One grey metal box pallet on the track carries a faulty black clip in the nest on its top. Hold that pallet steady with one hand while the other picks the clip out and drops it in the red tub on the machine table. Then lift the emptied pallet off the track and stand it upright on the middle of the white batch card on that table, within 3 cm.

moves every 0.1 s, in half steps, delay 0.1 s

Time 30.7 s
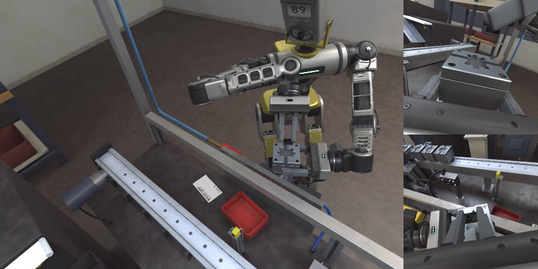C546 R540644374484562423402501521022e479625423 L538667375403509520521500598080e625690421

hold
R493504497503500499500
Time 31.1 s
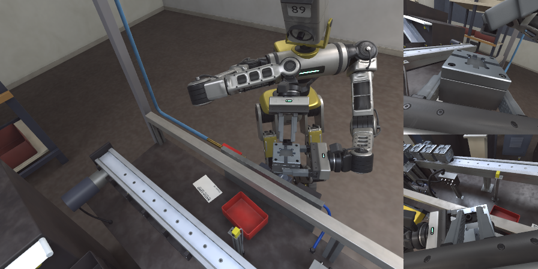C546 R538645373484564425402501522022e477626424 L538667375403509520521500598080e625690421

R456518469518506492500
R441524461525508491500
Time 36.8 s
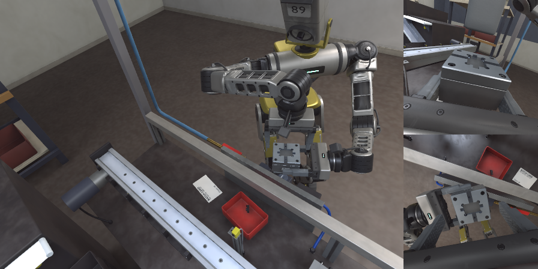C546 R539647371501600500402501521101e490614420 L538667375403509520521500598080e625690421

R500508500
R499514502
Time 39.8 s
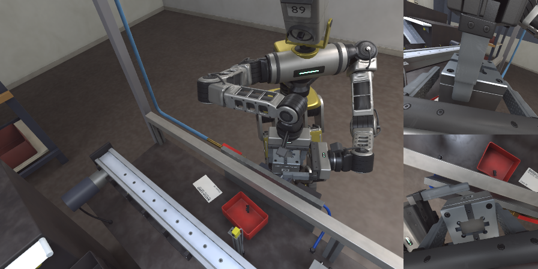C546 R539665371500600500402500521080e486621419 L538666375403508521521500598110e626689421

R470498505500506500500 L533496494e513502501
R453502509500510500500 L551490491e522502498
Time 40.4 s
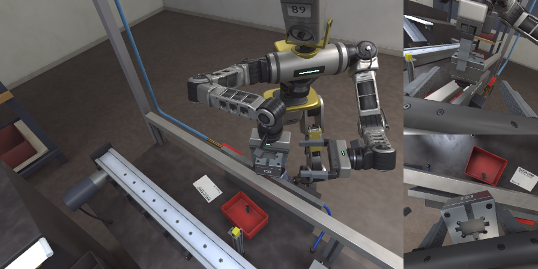C546 R519669374500600499406500535080e472626429 L555662372404515522523501597110e635687418

R398514517500522500500e450520553 L528486505494506482500
R397514518500522500500e456516553 L516490504496504488500
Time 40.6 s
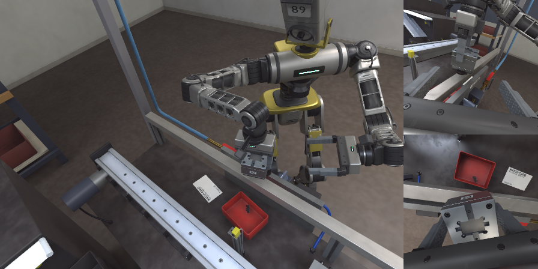C546 R510671375500600499409500541080e467628435 L558661372405521523524501597110e637683416

R398514517501522498500 L507492503499502493500
R398514517503522499500
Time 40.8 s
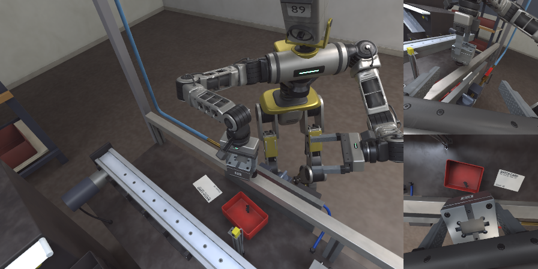C546 R499673377500600499413500548080e462631441 L559660373406525524525501597110e638682416

R402518518502520501500 L502500501
R409524521499518502500
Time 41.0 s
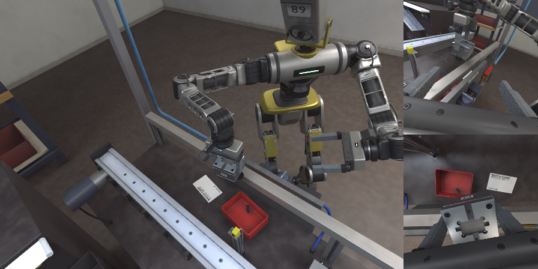C546 R485677379500600500418500557080e459634446 L559660373407526524526501597110e638682416

R420534526500516500500 L501498503498500499500
R434546529501514498500
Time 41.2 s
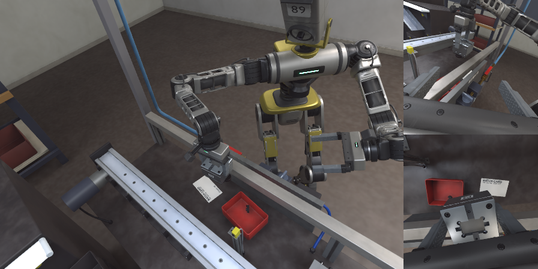C546 R477680381500600499421500561080e456637451 L559660373407526524526501597110e638682416

R450558533502510501500 L502500501
R463570537502504501500
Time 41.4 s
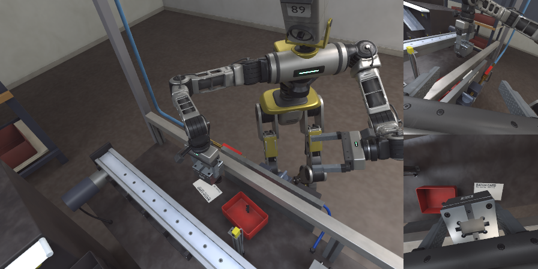C546 R469688385500600499424500565080e454641456 L559659373407526524526502597110e638682416

R475578540500502500500
R481584540
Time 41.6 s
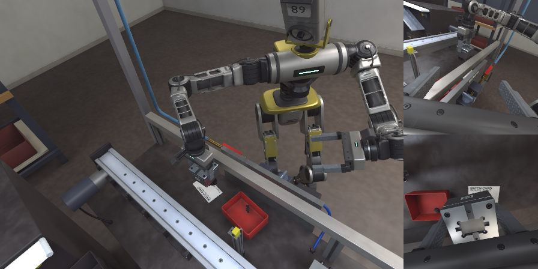C546 R467695388500600499425500566080e452644461 L559660373407526524526502597110e638682416

R487582538
R490578530
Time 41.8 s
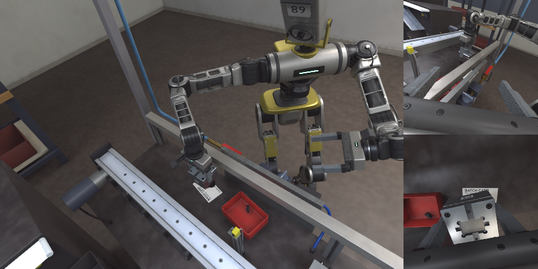C546 R464708394499600499425500566080e452646465 L559660373407526524526502597110e638682416

R493570523
R498560516
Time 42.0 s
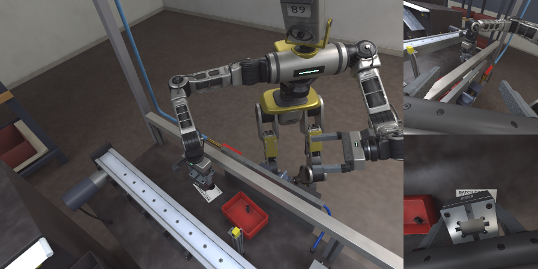C546 R463715396499600499425500566080e451648466 L559660373407526524526502597110e638682416

R500548511
R500536504
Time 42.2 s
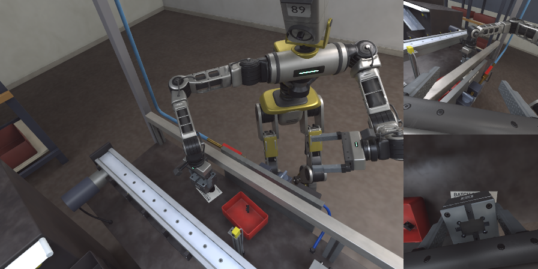C546 R463724397500600499425500566080e451648466 L559660373407526524526502597110e638682416

R502526501
R502514501
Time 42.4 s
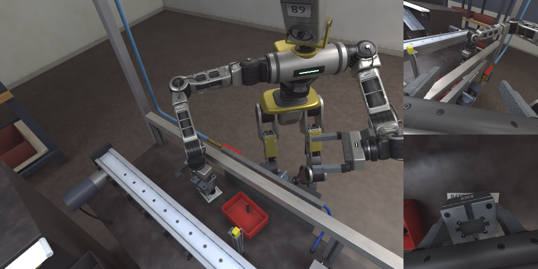C546 R463727397500600499425500566080e452648465 L559660373407526524526502597110e638682416

R502504501
R501504503
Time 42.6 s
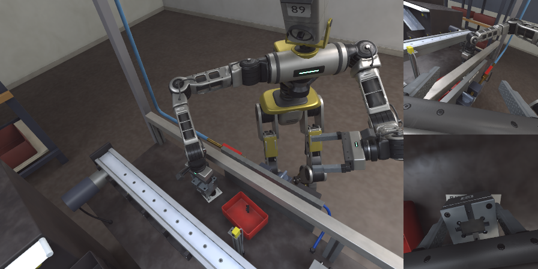C546 R463728397499600499425500566080e452648464 L560659373407526524526502597110e638682416

hold
hold
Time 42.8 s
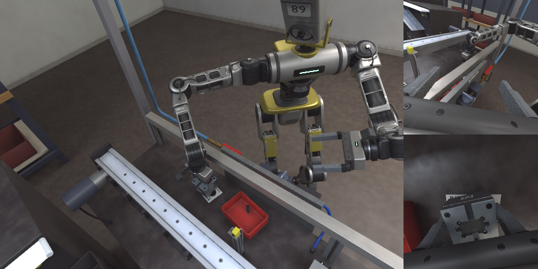C546 R463728397500600500425500566080e452648464 L560659373407526524526502597110e638682416

R501504503500502500528
hold
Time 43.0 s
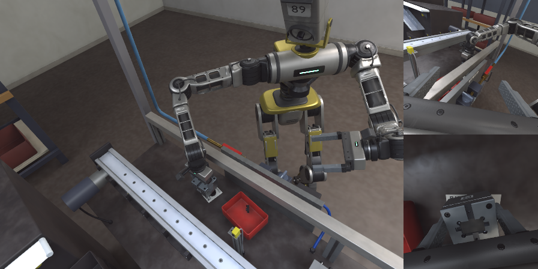C546 R463728397500600500425500566089e452648464 L560660373407526524526502597110e638682416

R501504503500500500500
hold
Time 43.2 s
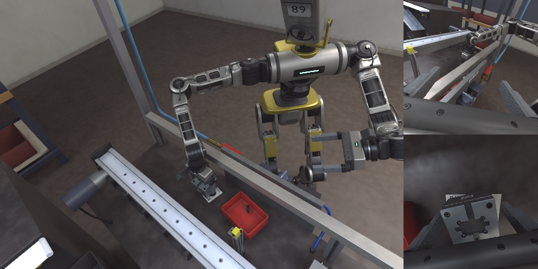C546 R463729397500600500425500566108e452648464 L560660373407526524526502597110e638682416

R499494502
R500484500
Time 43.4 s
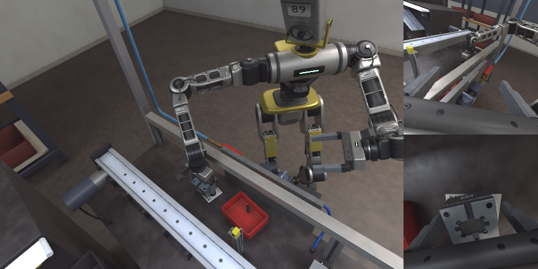C546 R463728398500600500425500566108e452648464 L560660373407526524526502597110e638682416

R499468497
R497450497
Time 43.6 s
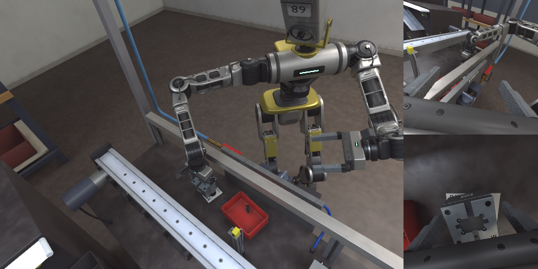C546 R463725397500600500425500566108e452648465 L560659373407526524526502597110e638682416

R498432495
R498416488
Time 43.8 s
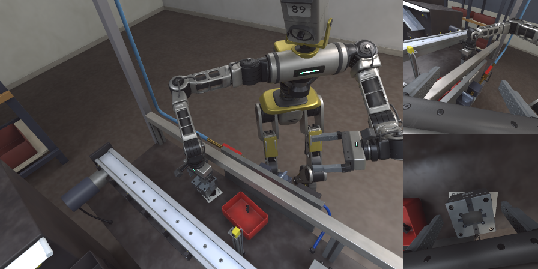C546 R463718397500600499425500566108e451648466 L560659373407526524526502597110e638682416

R501406481
R501400477
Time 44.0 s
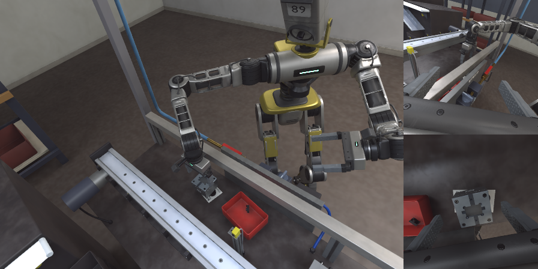C546 R463707395500600499425500566108e451647466 L560659373407526524526502597110e638682416

R501396472e507478473
R501394470e510470465
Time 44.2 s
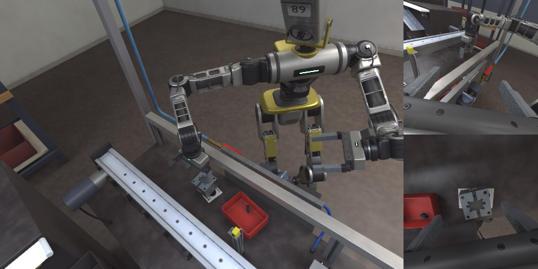C546 R463696392500600500425500566108e452645463 L560659373407526524526502597110e638682416

R503400471e511468463 L500500500
R502412475
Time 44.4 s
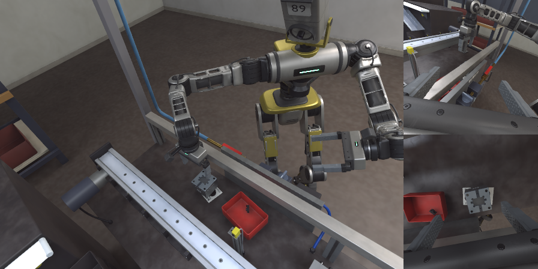C546 R463685389500600499425500566108e453641459 L560660373407526524525502597110e638682416

R501432481
R501454487
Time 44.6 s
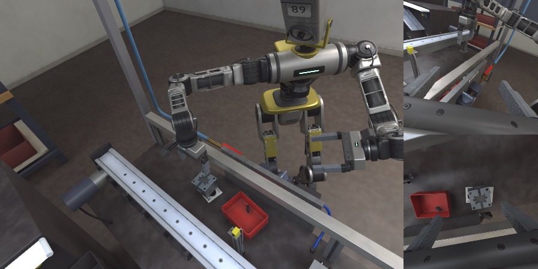C546 R464675386500600500425500566108e454639456 L560659373407526524526502597110e638682416

R501474492
hold
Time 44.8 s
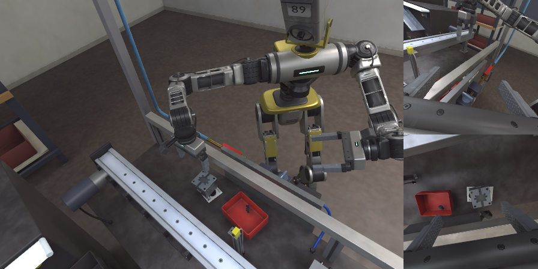C546 R464673385500600500425500566108e455637455 L560659373407526524526502597110e638682416

hold
hold
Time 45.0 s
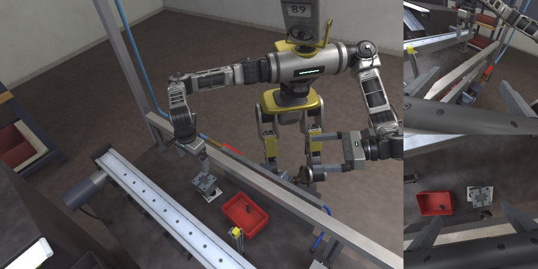C546 R464673385500600500425500566108e455637454 L560659373407526524526502597110e638682416

hold
hold
R498500499
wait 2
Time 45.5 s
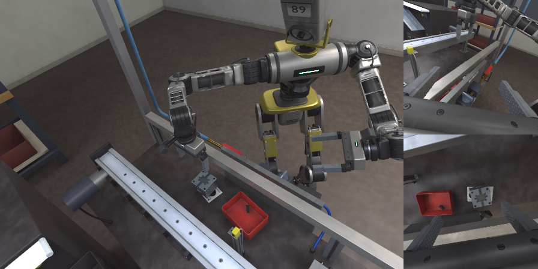C546 R464673385500600500425500566108e455637454 L559659373407526524526502597110e638682416

hold
hold
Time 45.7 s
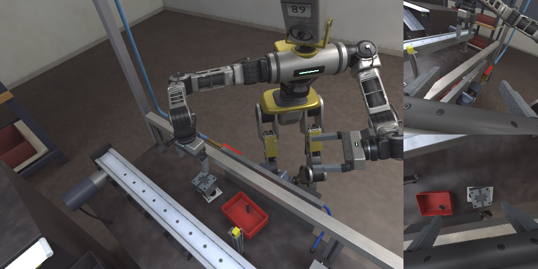C546 R464673385500600500425500566108e455637454 L559659373407526524526502597110e638682416

hold
hold
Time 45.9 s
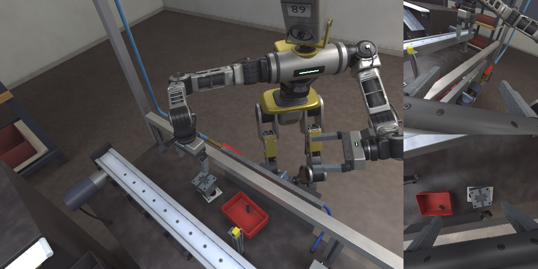C546 R464673385500600500425500566108e455637454 L559659373407526524526502597110e638682416

hold
hold
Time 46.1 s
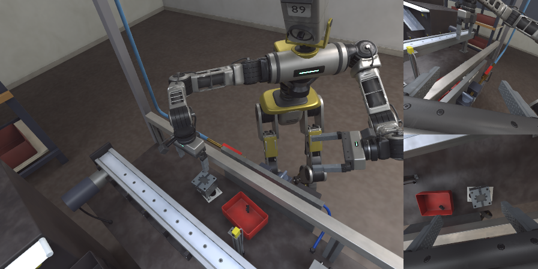C546 R464673385500600500425500566108e455637454 L559659373407526524526502597110e638682416

hold
hold
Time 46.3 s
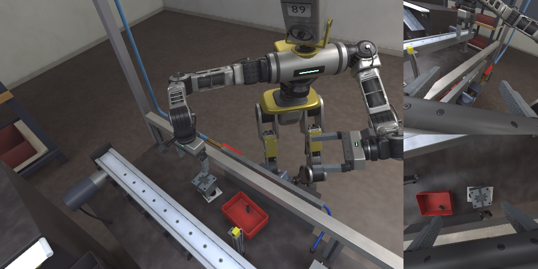C546 R464673385500600500425500566108e455637454 L559659373407526524526502597110e638682416

done
